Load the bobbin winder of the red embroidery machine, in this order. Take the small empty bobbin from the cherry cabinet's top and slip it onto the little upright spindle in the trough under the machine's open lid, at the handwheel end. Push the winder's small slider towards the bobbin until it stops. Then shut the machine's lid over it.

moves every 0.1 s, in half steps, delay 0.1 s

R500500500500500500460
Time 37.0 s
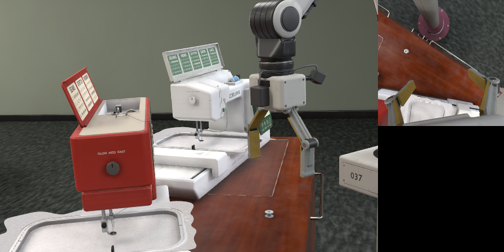C512 R538569468500600500548500412144

R501506510503494499460
R504518524509486497460
R505530539518478495500
R506538552523472494500
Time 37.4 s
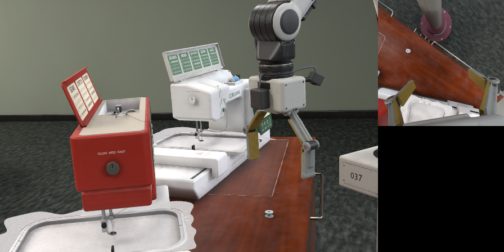C512 R538571471501600505554503416129

R508542558524468492460
R508542560525466490460
R505540561525466490460
R505536561525466490460
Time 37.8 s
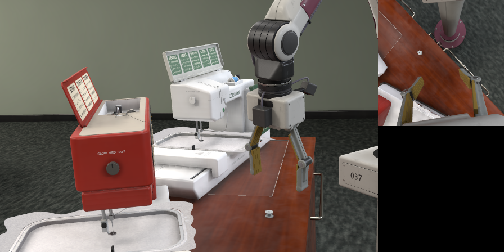C512 R539579482504598520570511430088

R507534559524464489460
R505532558525464488470
R503532557525466488500
R502530556523466487500
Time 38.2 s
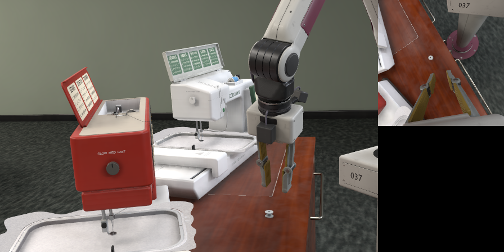C512 R540585492505593535585515449034

R502530556523466487500
R500530555522466485500
R499530552523466484500
R499530552523466484500
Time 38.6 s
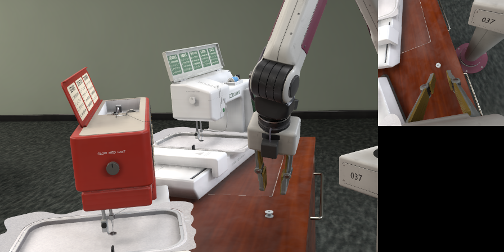C512 R540590502505587549595512470034

R499532549523466484500
R499532549521466483500
R499532542520468484500
R500528536516476487500
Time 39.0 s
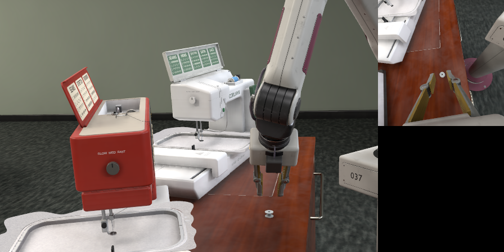C512 R540595510503581559599505489034

R500520522510484492500
R500510512505492496500
R501504503
hold
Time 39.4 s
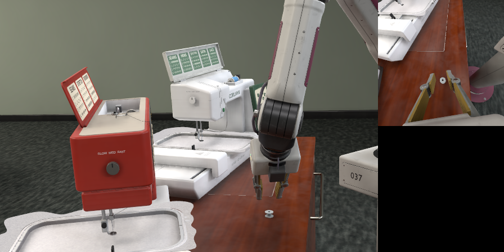C512 R540599514501577564600500499034

hold
R500514500
R500530500
R498548499
R498552499
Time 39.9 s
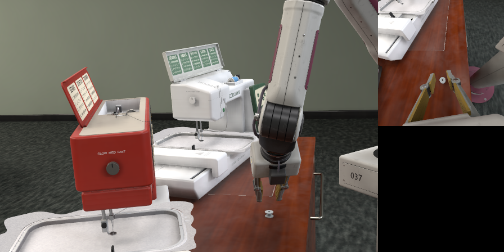C512 R540601514501577564600500499034

R498542499
R500528500
hold
hold
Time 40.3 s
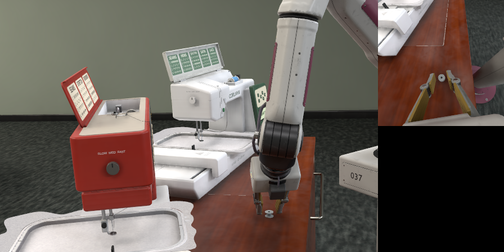C512 R540609514501576564600500498034

hold
R498500499500500500476
hold
hold
hold
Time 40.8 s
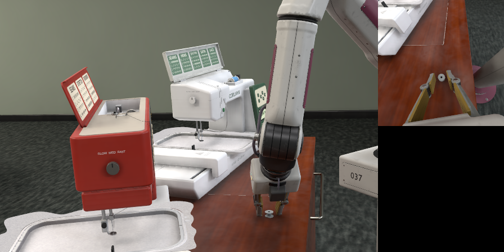C512 R540609514501577564600500498034

hold
hold
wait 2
R492478497497496501500
R481454492496492499500
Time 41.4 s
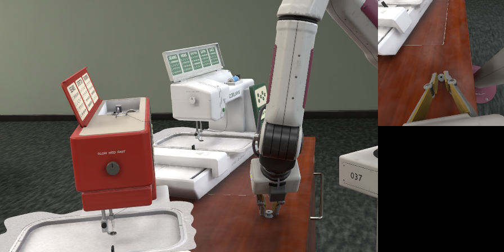C512 R540609514501577564600500499019

R463426488491482499500
R448410485489474498500
R435400486488466500500
R428398486488462500500
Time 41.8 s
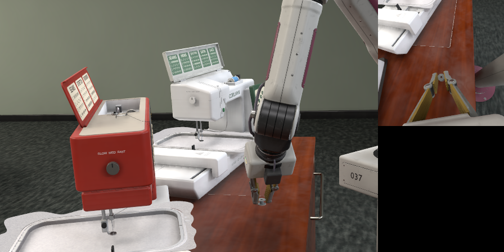C512 R533596511494580559599500511019

R426398489492460502500
R426398492494460501500
R426398497498460503500
R426398499499462504500
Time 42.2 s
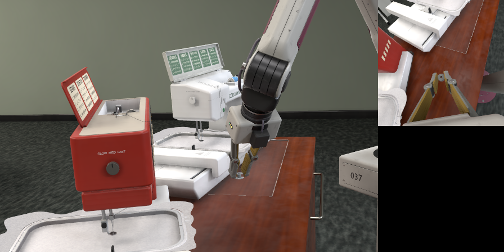C512 R519577510480583552594501534019

R425398501501462506500
R426398504503464507500
R425400508504466505500
R424400510506468506500
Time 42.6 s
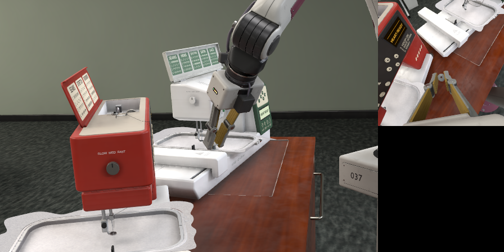C512 R506559510467583546583503555019

R422402513507470507500
R419406514509472508500
R412412517510476507500
R407420518510480507500
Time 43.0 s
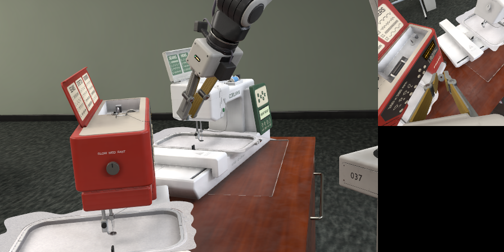C512 R492542512456580542572503569019

R398436521509484504500
R392452522508490503500
R399478522
R414496518
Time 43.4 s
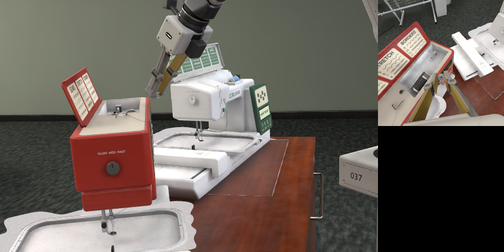C512 R476532515452577542566501575019

R435510512502500501500
R454514508502502501500
R473510504
R489506502
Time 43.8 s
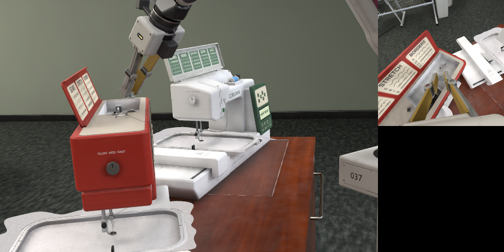C512 R463532518452577543566499575019

hold
hold
hold
R489502510498502499500
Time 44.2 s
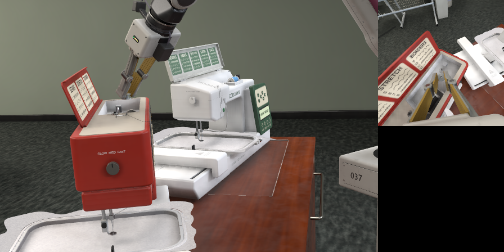C512 R462533518452576543566500575019

R479506522498504499500
R469514532500506500500
R468516534499506502500
R472520527501506503500
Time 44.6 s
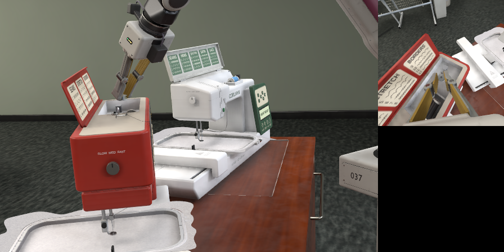C512 R457534523453577544568500573019

R482520517500506500500
hold
R498506503500502500500
hold
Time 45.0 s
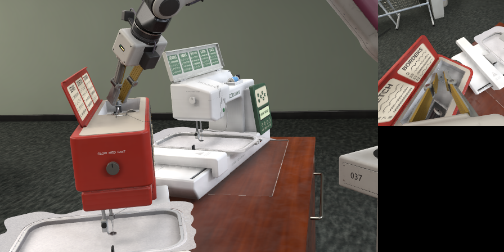C512 R455537525455577545570500571019

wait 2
R500502500
R500506500
R500510500
R500510500
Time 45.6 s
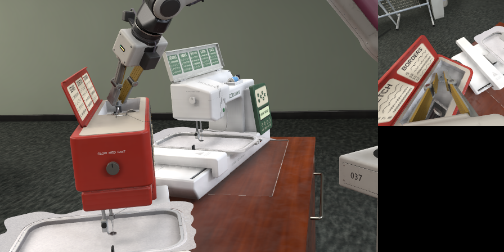C512 R455538525454577545570500571019

R500510500
R500510500
R500512500
R500512500
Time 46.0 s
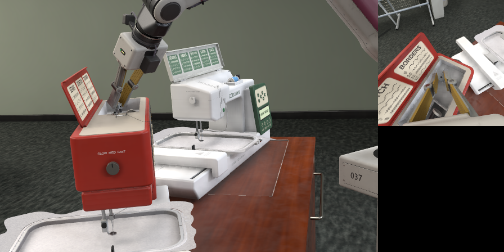C512 R455539525454577545570500571019

R500510500500500500515
R500506500500500500510
hold
hold
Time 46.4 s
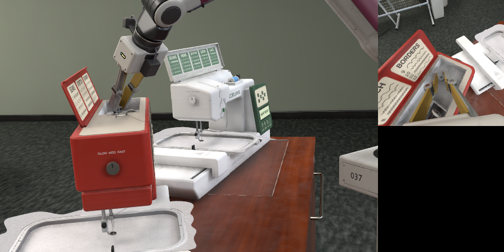C512 R455541525454577545570500571019

hold
hold
hold
hold
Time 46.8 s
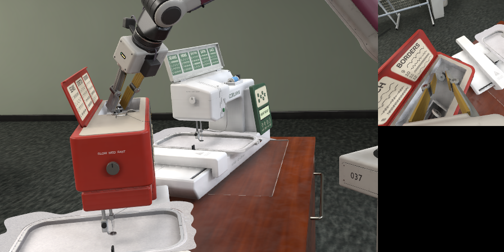C512 R455541525454577545570500571029

hold
R500486500
R499474502
R498472511
R495480523500500500471
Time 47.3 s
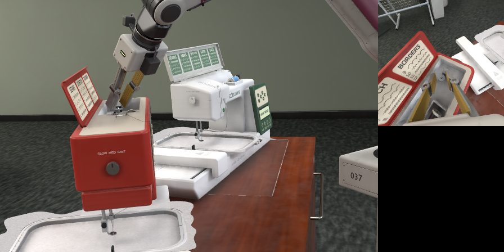C512 R455538525454577545570500571029

R492492533
R490500537
R493506529
R497508519
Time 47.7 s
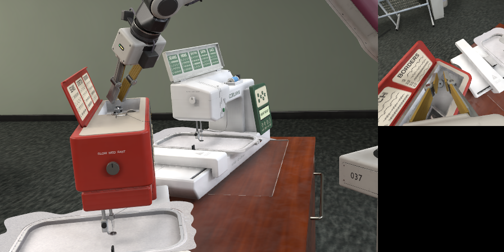C512 R454537531454577545570500571000

R500510507
R501512503
R500514500
R500514500
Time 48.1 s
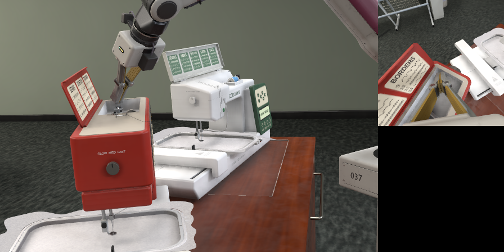C512 R453539532454577545570500571000

R501510496
R500510493
R500510488
R500510486
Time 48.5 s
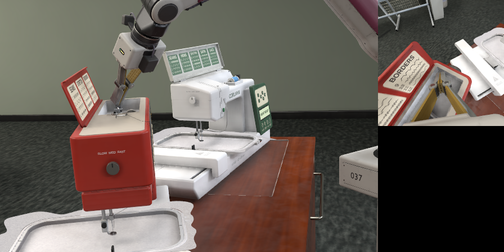C512 R454539532454576545570500571000

R500510486
R500510486
hold
hold
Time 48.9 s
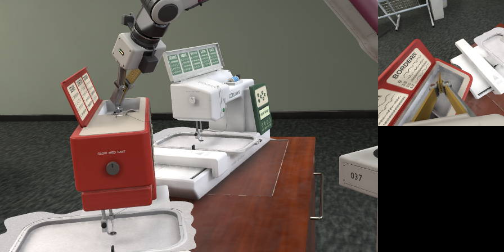C512 R454539530454576546570500571000

hold
R502490494498496499500
R501468491500490500500
R500438488501480503500
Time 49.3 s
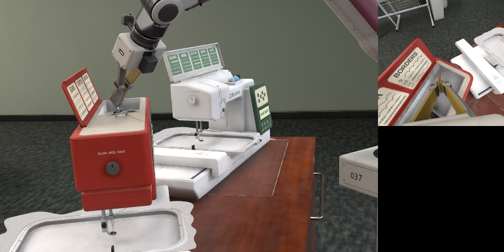C512 R454539529454576545570500572000

R497416486502470504500
R490410482501464506500
R482412476503460507500
R470420473503460507500
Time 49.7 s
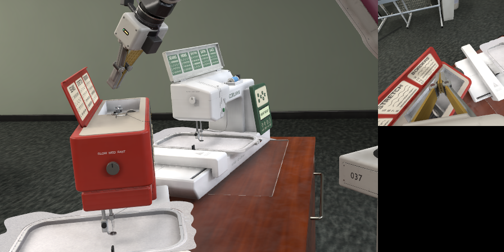C512 R453524526444575537555500583000

R458430473504462505500
R438446471502472504500
R420466469501482503500
R410500472
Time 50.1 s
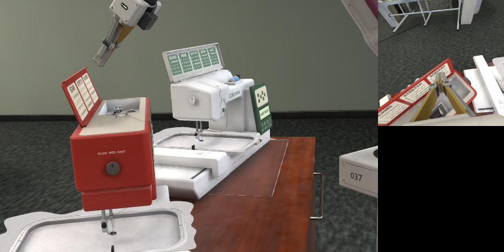C512 R444512521436572525537500593000

R414530477
R435550486
R459552493
R481534497
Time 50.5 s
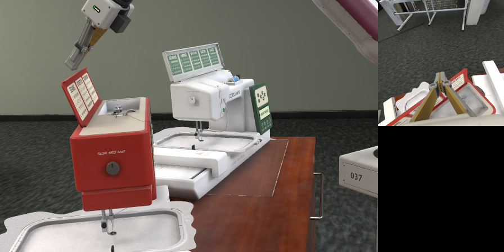C512 R431517517436573524535500594000

R493518500
hold
hold
hold
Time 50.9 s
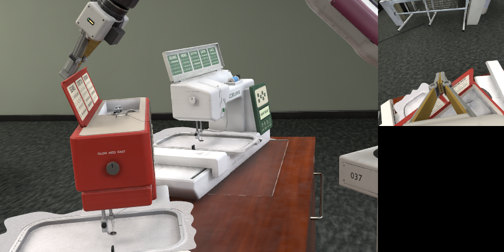C512 R429521517435572524535500594000

R516492501505496503500
R533486500508494505500
R552480501513490509500
R561482502519488510500
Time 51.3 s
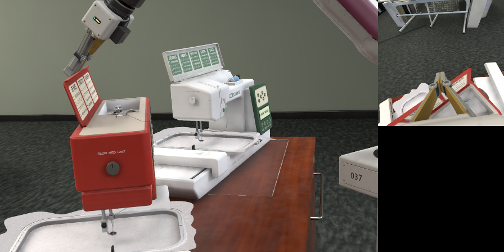C512 R432519517433570525533498595000

R573484502523486513500
R575490502523486515500
R574498501519490515500
R568506502517492514500
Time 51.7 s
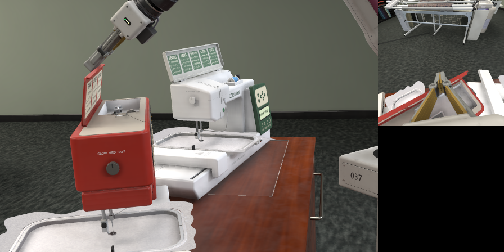C512 R447516518424558528525487596000

R562512500516494513500
R557518501512496515500
R549516501506500513500
R543502504502500508500
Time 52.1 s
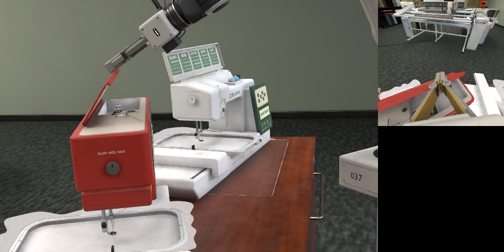C512 R457519518418549530524481595000

R534494503
R525500502501500503500
R512512500
R498518499
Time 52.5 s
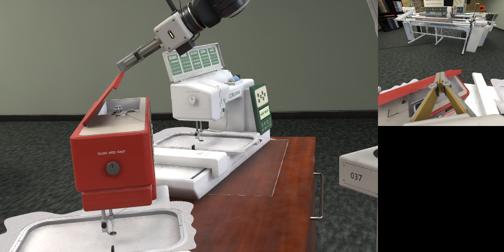C512 R462519519417547530524482595000

R497524501501502503500
R511530502501504510500
R524540504500504514500
R528550504500504519500
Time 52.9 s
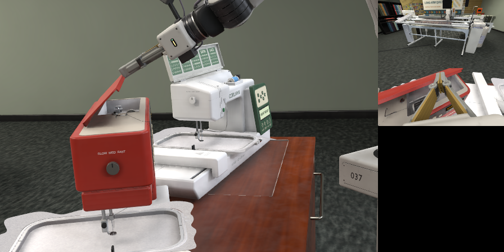C512 R464523519415542532527483595000

R524554504498502521500
R517554504498502521500
R508546503499502516500
R503538502500502512500
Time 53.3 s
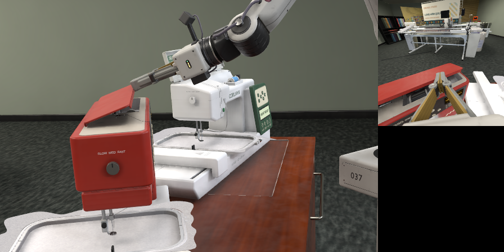C512 R469531519411533532529487595000

R499526502
R496518502
R493510503
R493506503502500501500
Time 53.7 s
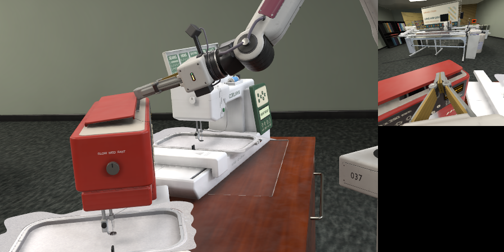C512 R470536519410530533530488595000

R492504502
hold
R492502502
hold
